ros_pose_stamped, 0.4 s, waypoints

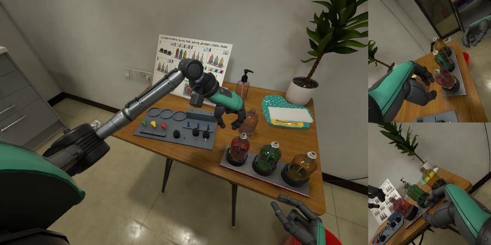R 376 -101 818, 53 84 -14, 84 -54 0, 15, tips 15 32 124, 23 61 125, 6 62 125, -10 40 66, -22 39 60. L 509 94 919, 3 -7 -100, -36 93 -8, 18, tips 15 -30 124, 24 -64 125, 7 -63 125, -10 -40 66, -21 -39 59. Base. Head 27 39. Camera 128 39 1303, 61 35 -71, 45 -89 -5
right_pose: {position: {x: 0.3760, y: -0.1008, z: 0.8176}, orientation: {x: -0.662, y: -0.364, z: -0.574, w: 0.316}}
right_gripper: {position: 0.0148}
right_thumb: {thumb_x: 0.0149, thumb_y: 0.0319, thumb_z: 0.1241}
right_index: {index_x: 0.0234, index_y: 0.0613, index_z: 0.1252}
right_middle: {middle_x: 0.0063, middle_y: 0.0620, middle_z: 0.1255}
right_ring: {ring_x: -0.0101, ring_y: 0.0403, ring_z: 0.0662}
right_little: {little_x: -0.0217, little_y: 0.0390, little_z: 0.0598}
left_pose: {position: {x: 0.5088, y: 0.0938, z: 0.9195}, orientation: {x: -0.184, y: 0.982, z: -0.039, w: 0.009}}
left_gripper: {position: 0.0183}
left_thumb: {thumb_x: 0.0149, thumb_y: -0.0303, thumb_z: 0.1243}
left_index: {index_x: 0.0237, index_y: -0.0638, index_z: 0.1249}
left_middle: {middle_x: 0.0065, middle_y: -0.0634, middle_z: 0.1251}
left_ring: {ring_x: -0.0099, ring_y: -0.0400, ring_z: 0.0658}
left_little: {little_x: -0.0214, little_y: -0.0391, little_z: 0.0593}
base: {forward: 0.0000, left: 0.0000, turn_left: 0.000}
head: {pan: 0.470, tilt: 0.679}

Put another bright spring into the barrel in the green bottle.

right_pose: {position: {x: 0.3758, y: -0.1004, z: 0.8177}, orientation: {x: -0.662, y: -0.364, z: -0.574, w: 0.315}}
right_gripper: {position: 0.0150}
right_thumb: {thumb_x: 0.0147, thumb_y: 0.0314, thumb_z: 0.1245}
right_index: {index_x: 0.0234, index_y: 0.0614, index_z: 0.1252}
right_middle: {middle_x: 0.0063, middle_y: 0.0622, middle_z: 0.1248}
right_ring: {ring_x: -0.0102, ring_y: 0.0410, ring_z: 0.0659}
right_little: {little_x: -0.0215, little_y: 0.0391, little_z: 0.0597}
left_pose: {position: {x: 0.5237, y: 0.2200, z: 0.8145}, orientation: {x: -0.184, y: 0.983, z: -0.005, w: 0.001}}
left_gripper: {position: 0.0184}
left_thumb: {thumb_x: 0.0147, thumb_y: -0.0301, thumb_z: 0.1243}
left_index: {index_x: 0.0236, index_y: -0.0637, index_z: 0.1249}
left_middle: {middle_x: 0.0066, middle_y: -0.0641, middle_z: 0.1253}
left_ring: {ring_x: -0.0099, ring_y: -0.0397, ring_z: 0.0657}
left_little: {little_x: -0.0215, little_y: -0.0393, little_z: 0.0592}
base: {forward: 0.0000, left: -0.0001, turn_left: 0.000}
